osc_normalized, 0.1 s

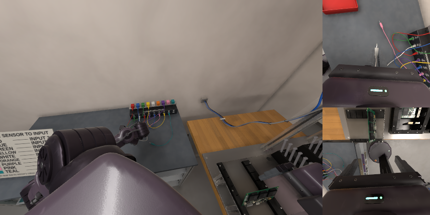R 325 -158 1248, 0 0 -100, -56 -83 0, 110. L 249 437 957, -9 53 -84, 87 46 20, 11. Base. Head 42 45. Camera 113 55 1592, 52 47 -71, 67 -74 0

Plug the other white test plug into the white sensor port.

[0.000, 0.000, 0.000, 0.000, 0.000, 0.000, -1.00, 0.062, 0.016, 0.019, 0.011, -0.013, -0.098, 1.00, 0.000, 0.000, 0.000, 0.000, 0.000]
